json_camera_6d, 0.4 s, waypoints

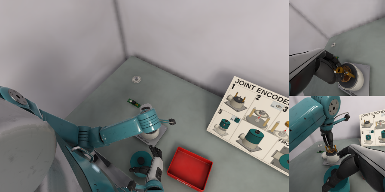R -9 251 768, -53 -5 84, 68 -63 39, 96, tips 15 -12 123, 21 106 124, 5 106 126. L 21 112 876, 7 58 81, 23 78 -58, 20, tips 15 -28 124, 24 -63 125, 6 -64 125. Base. Camera 893, -7 -58 -81
{"right": {"position": [-0.009, 0.251, 0.768], "rotation": [-0.510, -0.777, -0.370, 0.675, -0.628, 0.388], "gripper": 0.096, "thumb": [0.015, -0.012, 0.123], "index": [0.021, 0.106, 0.124], "middle": [0.005, 0.106, 0.126]}, "left": {"position": [0.021, 0.112, 0.876], "rotation": [0.971, -0.225, 0.079, 0.228, 0.782, -0.580], "gripper": 0.020, "thumb": [0.015, -0.028, 0.124], "index": [0.024, -0.063, 0.125], "middle": [0.006, -0.064, 0.125]}, "base": [0.000, 0.000, 0.000]}

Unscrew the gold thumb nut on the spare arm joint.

{"right": {"position": [-0.009, 0.251, 0.768], "rotation": [-0.510, -0.777, -0.370, 0.675, -0.628, 0.388], "gripper": 0.096, "thumb": [0.016, -0.012, 0.123], "index": [0.021, 0.105, 0.124], "middle": [0.005, 0.106, 0.126]}, "left": {"position": [0.021, 0.113, 0.878], "rotation": [0.996, 0.007, -0.090, -0.057, 0.815, -0.577], "gripper": 0.024, "thumb": [0.015, -0.027, 0.124], "index": [0.024, -0.065, 0.125], "middle": [0.006, -0.066, 0.126]}, "base": [0.000, 0.000, 0.000]}
